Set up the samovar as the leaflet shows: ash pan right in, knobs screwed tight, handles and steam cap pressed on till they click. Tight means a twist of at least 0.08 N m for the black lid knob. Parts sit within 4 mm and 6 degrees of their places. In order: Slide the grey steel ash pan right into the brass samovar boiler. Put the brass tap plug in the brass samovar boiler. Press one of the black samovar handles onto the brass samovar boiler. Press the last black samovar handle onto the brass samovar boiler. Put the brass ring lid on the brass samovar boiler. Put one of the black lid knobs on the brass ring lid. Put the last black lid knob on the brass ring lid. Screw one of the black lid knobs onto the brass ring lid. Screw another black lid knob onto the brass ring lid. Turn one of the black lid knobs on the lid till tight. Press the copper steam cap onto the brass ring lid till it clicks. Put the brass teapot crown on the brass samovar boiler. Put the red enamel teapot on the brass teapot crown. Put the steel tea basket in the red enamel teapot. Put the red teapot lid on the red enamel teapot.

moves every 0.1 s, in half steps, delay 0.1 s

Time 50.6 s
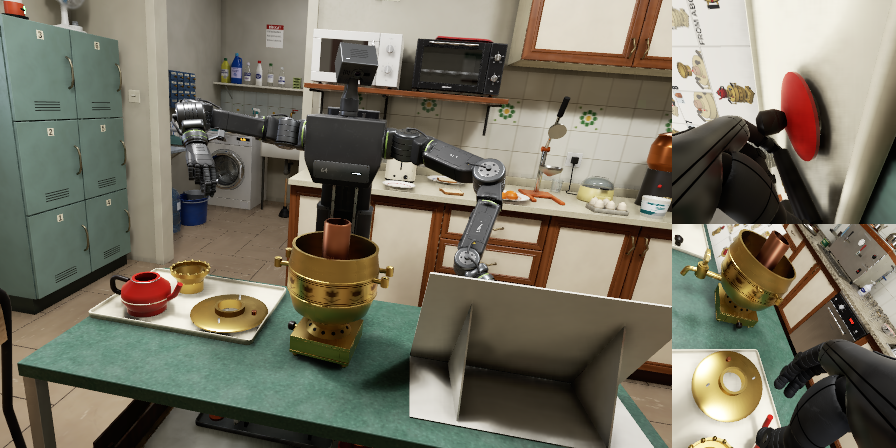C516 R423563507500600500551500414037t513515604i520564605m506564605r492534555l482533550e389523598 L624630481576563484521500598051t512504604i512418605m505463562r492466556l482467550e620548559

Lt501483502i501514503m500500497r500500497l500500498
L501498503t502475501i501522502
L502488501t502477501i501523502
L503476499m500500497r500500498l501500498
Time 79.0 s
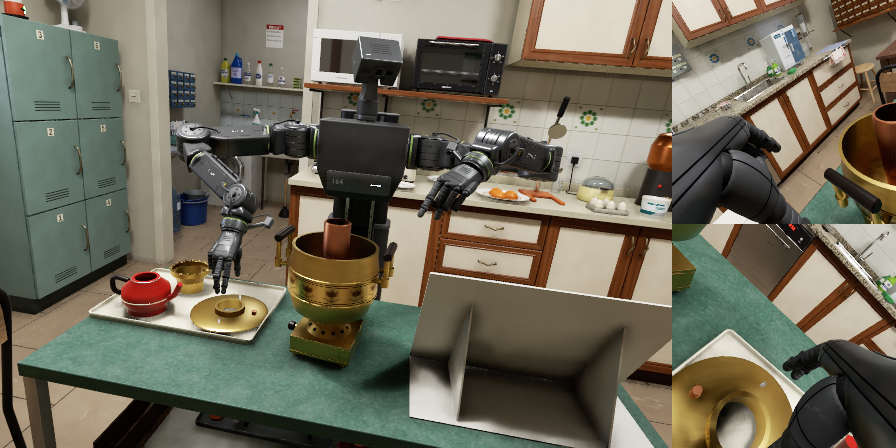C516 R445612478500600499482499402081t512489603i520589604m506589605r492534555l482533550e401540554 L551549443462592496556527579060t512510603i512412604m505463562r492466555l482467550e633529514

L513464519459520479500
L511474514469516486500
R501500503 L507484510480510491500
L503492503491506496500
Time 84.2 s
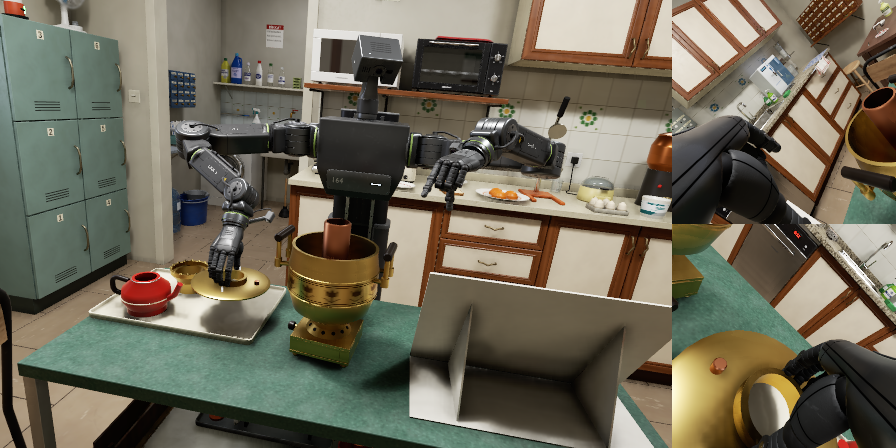C516 R447605480500600499489499401064t512502606i519578606m503578605r489573602l477575591e400537557 L553543445472593476570537562060t512510603i512412604m505463562r492466555l482467550e637527518

R518388552500462500500
R523390547500460500500
R530390542502460501500
R535394533503458499500
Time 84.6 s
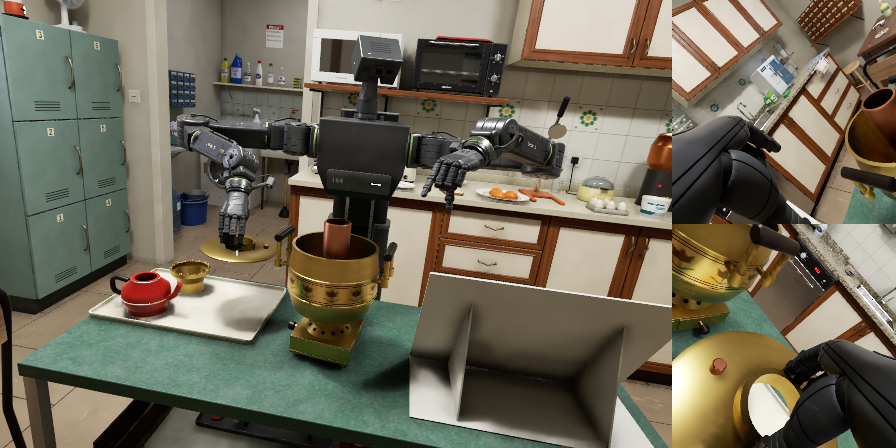C516 R450586489500600499511499401064t512502606i519578606m503578605r489573602l477575591e397532568 L553543445472593476570537562060t512510603i512412604m505463562r492466555l482467550e637527518

R541398527503458499500
R547404517503456499500e505468485
R557412506501456498500
R567420488501456498500
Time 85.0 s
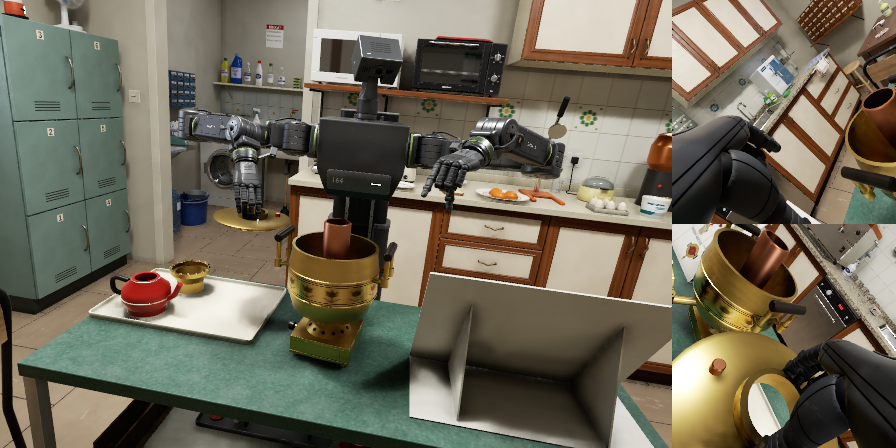C516 R455570493500600500532500405064t512502606i519578606m503578605r489573602l477575591e396528570 L553543445472593476570537562060t512510603i512412604m505463562r492466555l482467550e636527518

R575430474501456498500t503533497i497477499m502488499
R579442465501458498500
R583452462501458498500
R585462457501458498500
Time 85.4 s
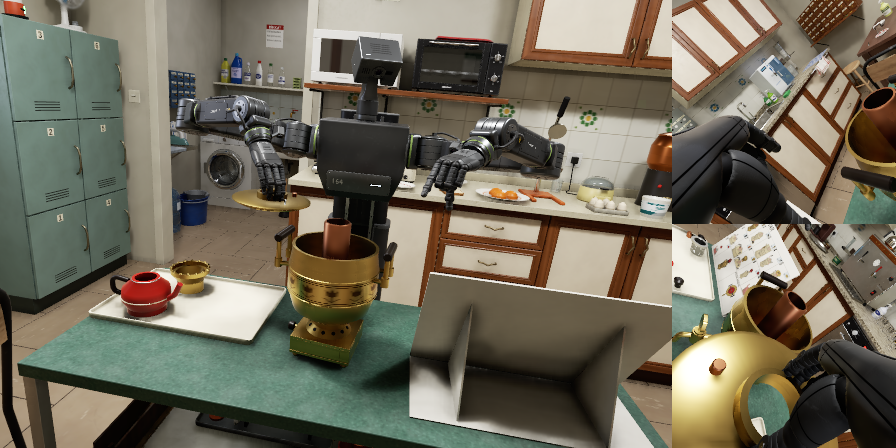C516 R468556490501600501559501419064t512502606i518578606m503578605r489573602l477575591e400521559 L553543445472593476570537562060t512510603i512412604m505463562r492466555l482467550e636528518

R586468449498458499500e553472406
R586474440499460497500e561476403
R585474433499460497500e570482402
R585478428499460497500e579492402
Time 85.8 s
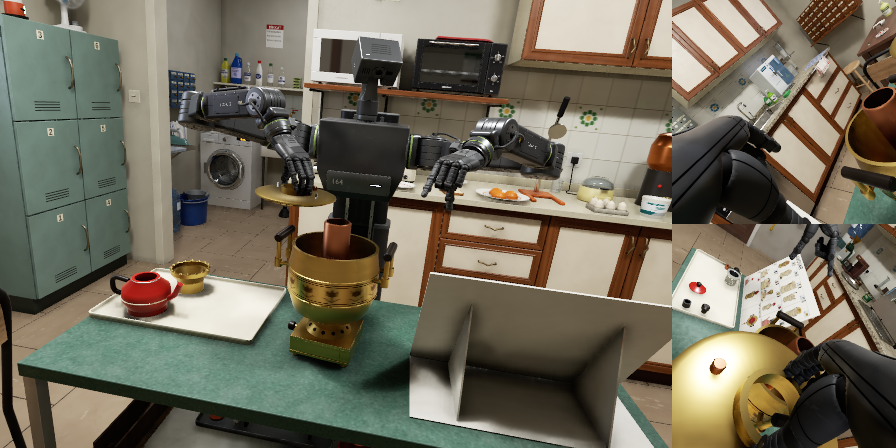C516 R482551482501600502576501435064t513502606i518578606m503578605r489573602l477575591e409516542 L553543445472593476570537562060t512510603i512412604m505463562r492466555l482467550e636528518

R584482424499462497500e590500402
R582484414498464499500e602504405
R576486405498468499500e611508409
R559504408498476499500t501533497e603516426
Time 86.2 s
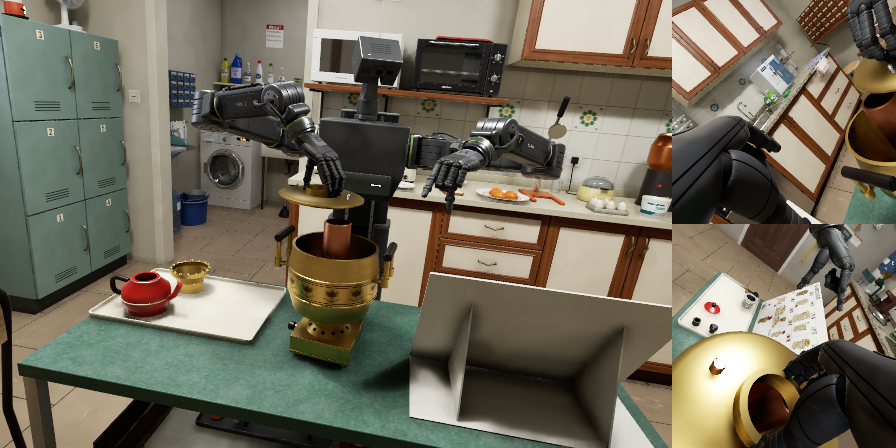C516 R498547467501600503591500458064t513502606i518578606m503578605r489573602l477575591e424515525 L553543445472593476570537562060t512510603i512412604m505463562r492466555l482467550e636527518

R540522421498486499500e584522444
R518536451e550524467
R503532479
R495520498
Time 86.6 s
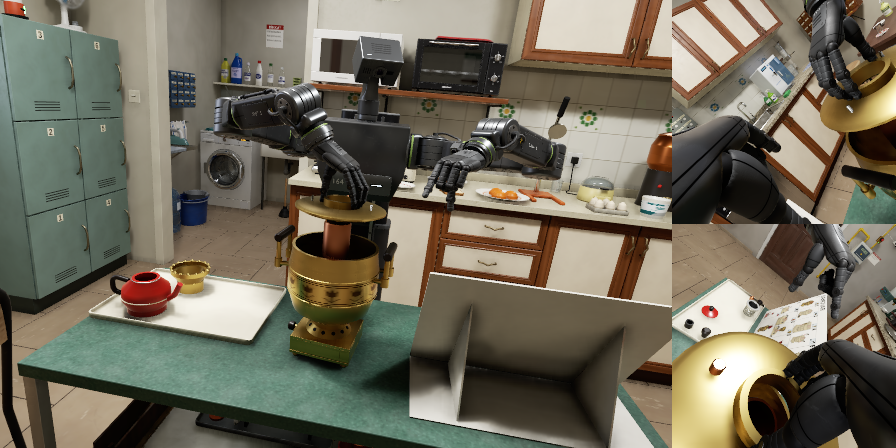C516 R507549453501600504595500468064t512502606i517578606m503578605r489573602l477575591e439518514 L554544445472593476569537562060t512510603i512412604m505463562r492466555l482467550e637527518

R495508502
hold
R499498502t500532497
hold
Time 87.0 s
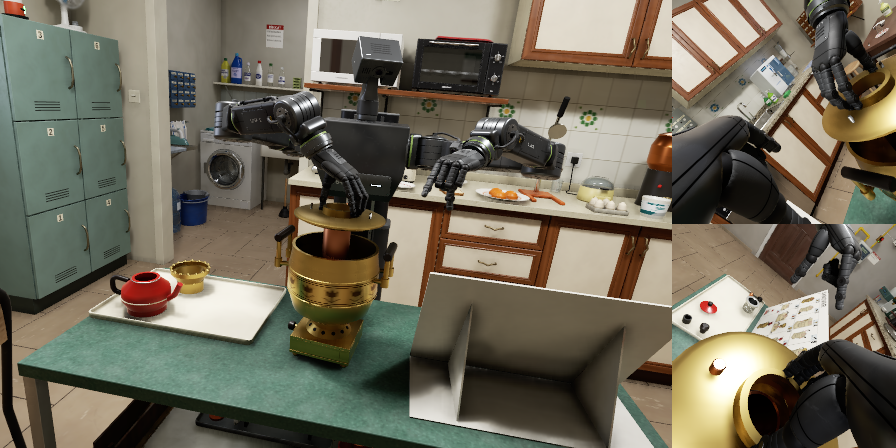C516 R507553451501600503595500468064t512502606i517578606m503578605r489573602l477575591e439520513 L553543445472593476570537562060t512510603i512412604m505463562r492466555l482467550e637528518

hold
hold
R496496505
R496496505
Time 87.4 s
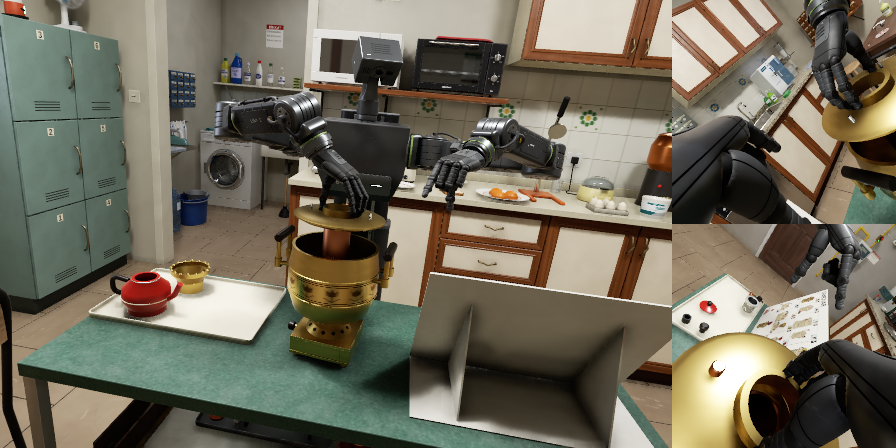C516 R507553451501600503595500468064t511502606i517578606m503578605r489573602l477575591e439520513 L554543445472593476570537562060t512510603i512412604m505463562r492466555l482467550e637528518

hold
hold
hold
R496498505503500497500
R495500506504502495500
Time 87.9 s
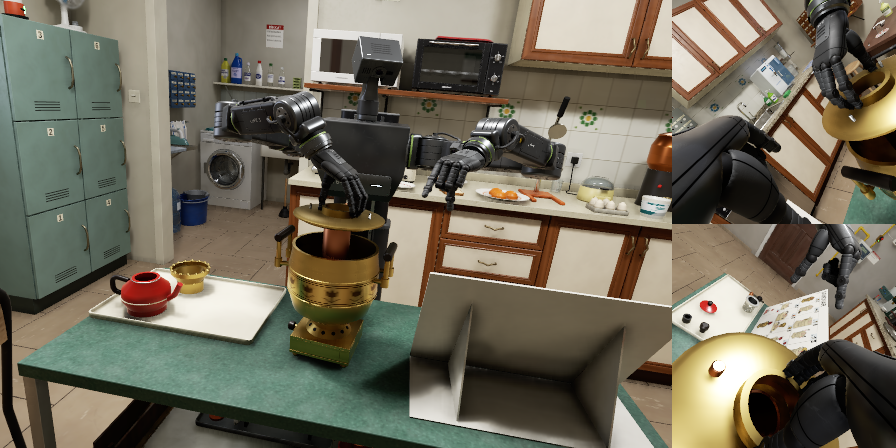C516 R506553451501600503595500468064t511502606i517578606m503578605r489573602l477575591e439520514 L554543445472593476570537562060t512510603i512412604m505463562r492466555l482467550e637528518

R495500506504502495500
R496500505t503532498m502487500
R498504505501500498500
R498510505
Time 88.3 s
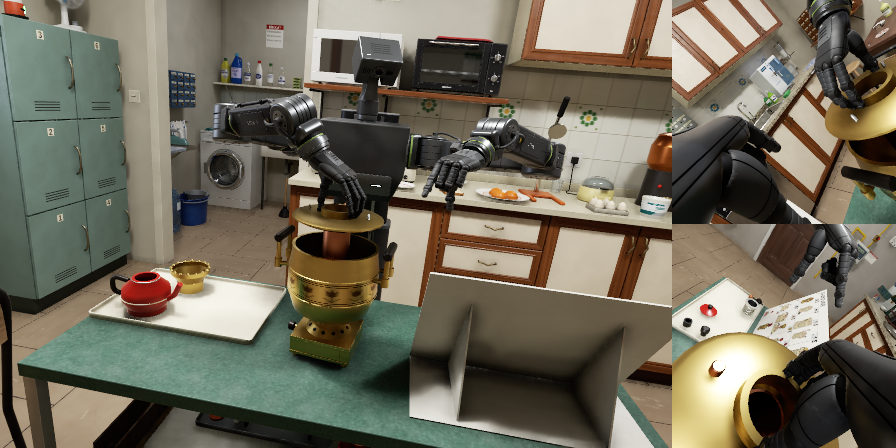C516 R506554452503600505594499467064t511502606i517578606m503578606r489573602l477575591e438521514 L554543445472593476570537562060t512510603i512412604m505463562r492466555l482467550e637528518

R498518505
R496524505
R498534504
R499540502
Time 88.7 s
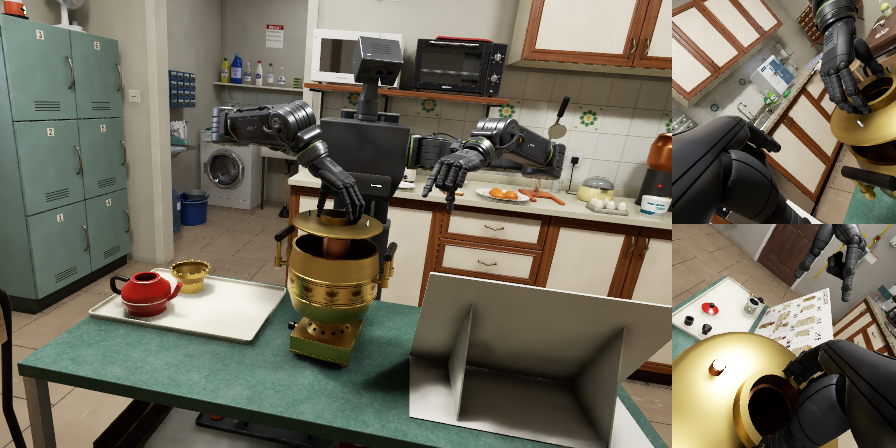C516 R506558452504600505595498467064t512502606i517578606m503578606r489573602l477575591e437523514 L554543445472593476570537562060t512510603i512412604m505463562r492466555l482467550e637528518

R499544502
R497544503e499520497
R496536505e498514499
R498526505
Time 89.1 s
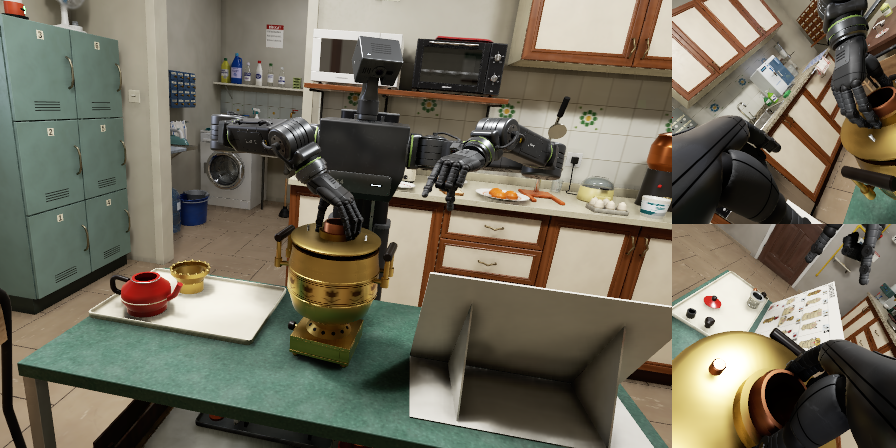C516 R506566452504600505594498467064t512502606i517578606m503578606r489573602l477575591e436527514 L554543445472593476570537562060t512510603i512412604m505463562r492466555l482467550e637527518

hold
R498502504
hold
hold
R498500504t501516501i499489501m501494500 L505496502
